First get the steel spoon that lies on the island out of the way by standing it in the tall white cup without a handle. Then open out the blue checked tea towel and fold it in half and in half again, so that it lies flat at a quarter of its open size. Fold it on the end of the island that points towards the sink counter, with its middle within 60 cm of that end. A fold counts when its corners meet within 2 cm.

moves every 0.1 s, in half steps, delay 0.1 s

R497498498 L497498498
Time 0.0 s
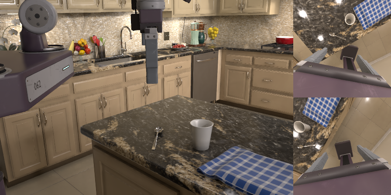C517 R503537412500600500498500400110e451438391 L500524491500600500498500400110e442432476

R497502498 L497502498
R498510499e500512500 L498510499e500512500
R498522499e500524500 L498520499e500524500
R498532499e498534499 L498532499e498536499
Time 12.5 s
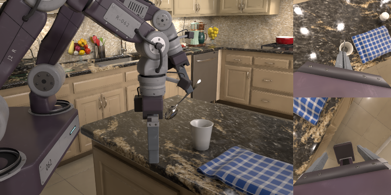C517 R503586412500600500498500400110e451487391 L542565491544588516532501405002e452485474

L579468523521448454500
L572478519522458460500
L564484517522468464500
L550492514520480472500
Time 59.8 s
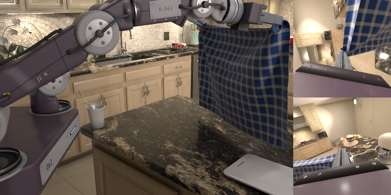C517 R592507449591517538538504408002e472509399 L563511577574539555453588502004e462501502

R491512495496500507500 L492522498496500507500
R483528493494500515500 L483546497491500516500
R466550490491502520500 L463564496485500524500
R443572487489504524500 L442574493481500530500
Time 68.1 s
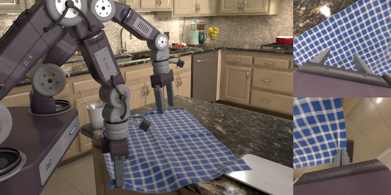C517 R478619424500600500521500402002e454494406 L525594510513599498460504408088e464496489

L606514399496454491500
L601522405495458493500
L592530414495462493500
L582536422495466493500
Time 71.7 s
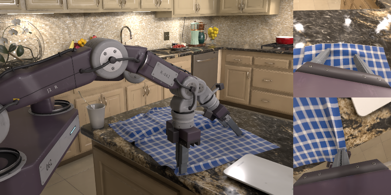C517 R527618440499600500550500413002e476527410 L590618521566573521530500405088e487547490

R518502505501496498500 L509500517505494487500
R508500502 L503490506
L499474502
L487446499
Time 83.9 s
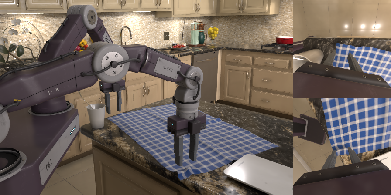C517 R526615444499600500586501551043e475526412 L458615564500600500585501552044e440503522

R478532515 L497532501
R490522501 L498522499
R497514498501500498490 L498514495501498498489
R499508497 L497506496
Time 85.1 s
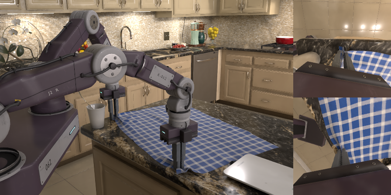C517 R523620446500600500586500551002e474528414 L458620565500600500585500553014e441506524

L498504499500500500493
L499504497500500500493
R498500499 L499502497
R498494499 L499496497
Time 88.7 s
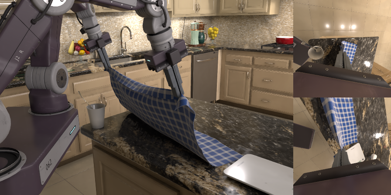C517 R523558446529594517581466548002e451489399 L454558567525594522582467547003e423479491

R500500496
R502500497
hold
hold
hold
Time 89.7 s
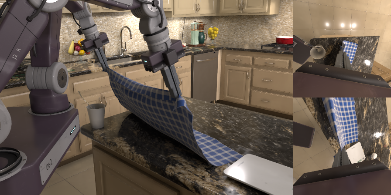C517 R520559444531594514581466548002e447486398 L449559565528594520581466547003e421479490

R484528491494502494500 L473528483502500497500
R501550498494502490500 L496550495503500495500
R516564509493502487500 L518564508507500492500
R530566517495502484500 L533568518509500489500
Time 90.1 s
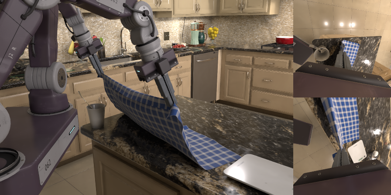C517 R519568443537592509579463549002e446487400 L447568564531592522580462546003e420479491

R545566525495502481500 L550566525511500483500
R559566530495502481500 L562562532511500481500
R571568537497500480500 L572564540511500481500
R575570542501500478500 L579570544512500479500
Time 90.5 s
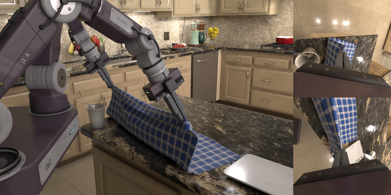C517 R531583450549587505575456549002e454496409 L460583571542586528575450543003e423484503

R577576543504500477500 L580576545513500477500
R573578541503500479500 L576578544512500479500
R567578535503500481500 L567576540511500481500
R559574530503500481500 L558572535510500483500
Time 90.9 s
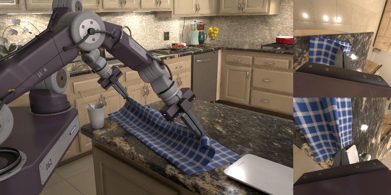C517 R546600459560580506568446549002e464513418 L476601580554578533567437539003e430497519

R550566525504498484500 L551564528509500484500
R540554522502498488500 L542552523508500486500
R527536513501500489500 L530532517506500490500
R515518506 L516516509504500493500
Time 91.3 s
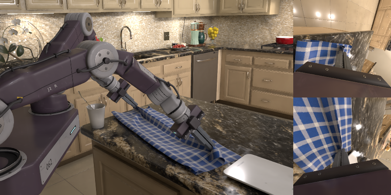C517 R555612464566575507563439548002e468529422 L485613585560571536562430536003e435509529

hold
R499498497501500498500
L498496499501500498500
R499498497501500498500
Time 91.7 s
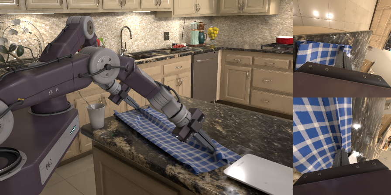C517 R555613465567574508562438548002e468530423 L486614586561570537560429535003e435511529

hold
hold
L499498497
hold
R499500497 L503500499
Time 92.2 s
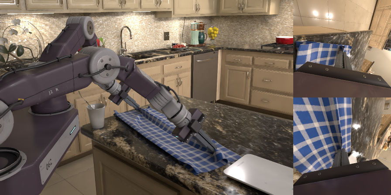C517 R556613465568573508562438548002e468530423 L486614586562570537560428535003e435511530

R502504501 L510502503
R505508503 L514506503
R505508503 L511508504
R504504500500500500520 L510504503501500498520
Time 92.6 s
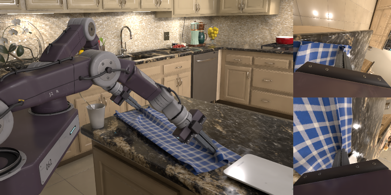C517 R557615465568573508562438548002e469533423 L488615587562570536560429535003e437513530

R507498499503498499500 L509494505
R515492502505498498500 L514492508
R523494504507498499500 L521494512500500500500
R529498505508496502500 L529498518
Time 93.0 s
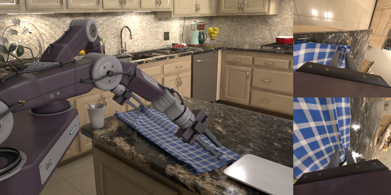C517 R560614466568573510562436547022e471536422 L492615589562570536560428535023e438514530

R536498509510496503500 L536498522
R543498510513496498500 L539498524
R544498511518494492500 L541496525
R544496508521492487500 L541494525
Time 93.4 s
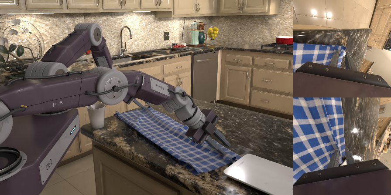C517 R569615469568571519560432543022e474545419 L500615595562570536560428535023e443519531

R542494507521492482500 L537492523
R531482506518494485500 L528482516
R513462505 L514462508
R490438494496502507511 L499444497499500502511
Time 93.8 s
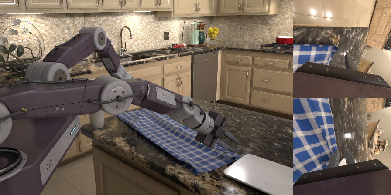C517 R576611470572562530552423537022e476547416 L507612599562570536560428535023e445520531

R459422479482504524500 L488434489496500507500
R447432480480502528500 L487446486495500509500
R463464489490500517500 L491472491
hold
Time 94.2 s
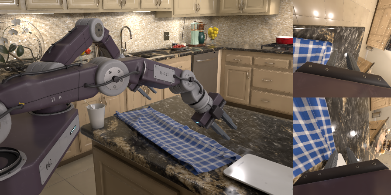C517 R569599467563574522562435543033e475535417 L505601597559573535563432537034e444513527

hold
hold
hold
hold
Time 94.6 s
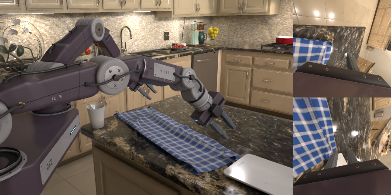C517 R569599468563575521563435543033e475535417 L505602597559573534563432537034e444513527

hold
hold
R497498498
R494498499
hold
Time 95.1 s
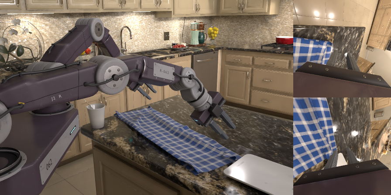C517 R569599468563575521563435543033e474535417 L505602597559573534563432537034e444513527

hold
R497498496
hold
L492504493500498509481
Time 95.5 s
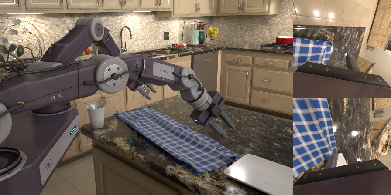C517 R568599468563575521563435543033e474535417 L505602597559573534563432537034e444513527

L481514489502494526500
L476520486503492536500
L476518486502492538500
L475516488502490538500
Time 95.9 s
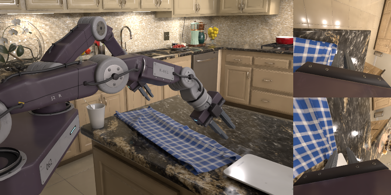C517 R569599467563575521563435543033e474535417 L502606595540584537575447540015e449511524

L470518488503490540500
L466520488503490543500
L465520490504488546500
L465518490505488549500
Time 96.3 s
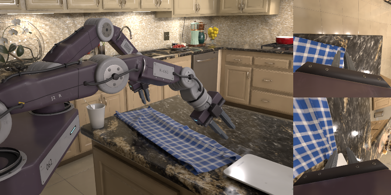C517 R568599468563575521563435543033e474535417 L496610593511591540584470545015e456514521

L466518488505488549500
L466518488504488546500
L474520490503492531500
L488526493503496515500
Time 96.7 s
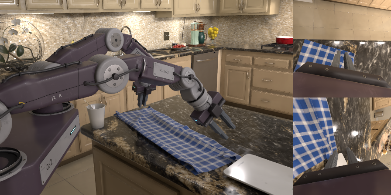C517 R569599468563575521563435543033e474535417 L490614591481589542586495550015e464524520

L496524495
L497518498500500500510
L500508500500500500500
L505502503499500502523
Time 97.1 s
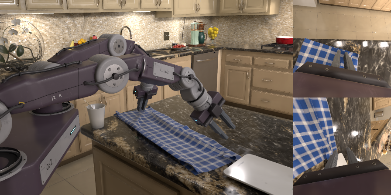C517 R568599468563575521563435543033e474535417 L490618591479588542586496551025e465528521

L510502503
L511502504499500502513
L510502506
L510502506499500502512
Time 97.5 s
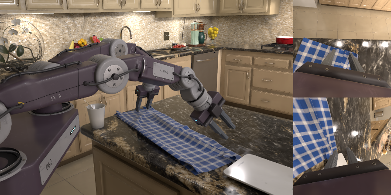C517 R568599467563575521563435543033e474535417 L492618592477588542586498551050e467534521

L512502507
L511502504500502500504
L508502502
L506502501
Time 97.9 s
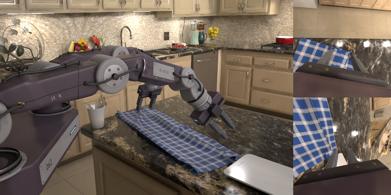C517 R568599468563575521563435543033e474535417 L495619594477588541586499551067e468540521

L504494500
L503484502
L500460500
L496436495
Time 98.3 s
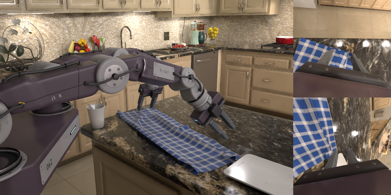C517 R569599468563575521563435543033e474535417 L496615595477588541586499550066e468539521

L494446494
L494476494
hold
hold
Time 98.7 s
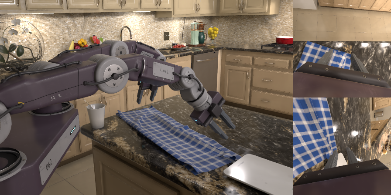C517 R568599467563575521563435543033e474535417 L495609594477588542586499550066e467534521

hold
hold
R481502485509520509522 L483496486492520502489
R463508475520538518500 L470498476484542505500
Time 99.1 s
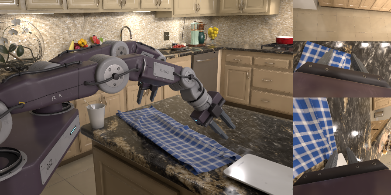C517 R568600467562576520567436538041e474534417 L494609594479589541589501546066e466531521

R453508469525548521500 L460498469481556505500
R449510465528556524500 L455498466479564504500
R447514464531560526500 L454500463476566505500
R444516464533560527500 L452502462476568507500
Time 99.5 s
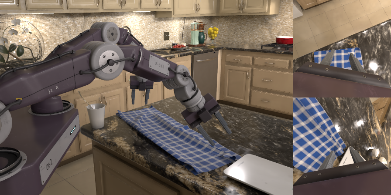C517 R558602460555583513584446495055e472524416 L486609587492594534600508501055e457514520

R446516465532560529500 L453502460476568507500
R446514465530560528500 L453500460476568507500
R446514465530560528500 L451500461475570509500
R445514467532560529500 L449500460475570509500
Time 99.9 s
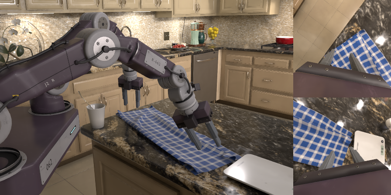C517 R547606453543590512579469448055e470517413 L476610579500598519587509451055e449507521

R445514467532562529500 L451500461474570506500
R445514467532562529500 L449500460476570507500
R455510475526548524500 L458498468480556507500
R476504486514524512500 L477498483489530503500
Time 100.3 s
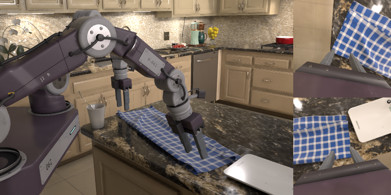C517 R536609447531594517553497415055e469510408 L467610572501600502554501416055e443506523

hold
hold
hold
R499498497500500500500 L497498496
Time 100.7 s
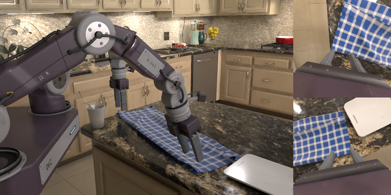C517 R535609447530594517551500414055e469510408 L466610571501600500551500414055e443506523

R498500499500500500505 L497500496500500500505
R497514505 L508512502
R497530514 L517530510
R498538515 L516540509
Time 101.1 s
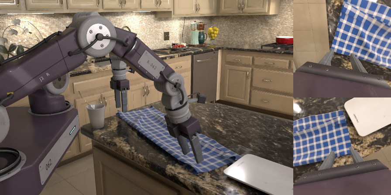C517 R535612448529594517551500414060e470513409 L468613572500600500551500414060e445509525

R497540510 L509540505
R496530503 L502530501
R497520498 L497520496
R497510496 L496508495
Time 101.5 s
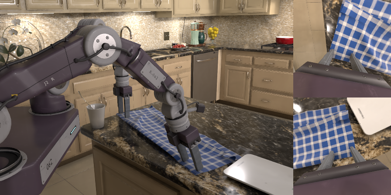C517 R535619450530594517551500414060e471517411 L469620573500600500551500414060e446513527

R497508498500500500490 L497510496500500500490
R496508503501500503490 L502510492497500501490
R493508508501502503490 L505508487497500501490
R490508513501502503490 L508508482498500499490
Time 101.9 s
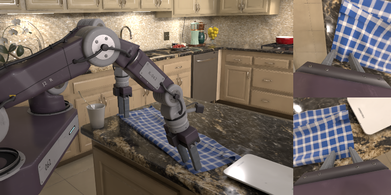C517 R535619451530594517551500414050e471517411 L469620572500600501550501414044e447514526

R488508514500500500490 L508508482498500499490
R488508514500500500490 L508508482498500499490
R490508515501500503490 L508508482498500499490
R490508513501500503490 L508508482497498498490
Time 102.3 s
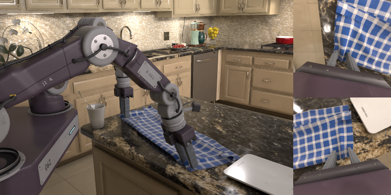C517 R533619454530594517550499414031e470517413 L471620570500600502550502414025e448512525

R491508511501500503490 L508508482497498498490
R493508508501500503490 L505508487497500501490
R496508503502500501490 L502510492497500501492
R497508501502500501490 L501508494498500499493
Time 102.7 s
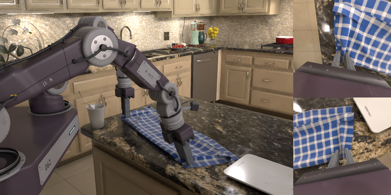C517 R532619455530594517550500414022e470517414 L472620568499600501551501414009e449512524

R498508499501500503490
R498508499499500502490
R498508499499500502493
R497508498501500503493
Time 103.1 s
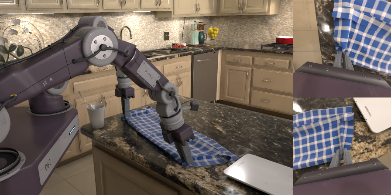C517 R532619456530594517550499414012e470518414 L472620568500600501551501414008e449511524

R497508498502500501494
hold
R499508497499500502500
hold
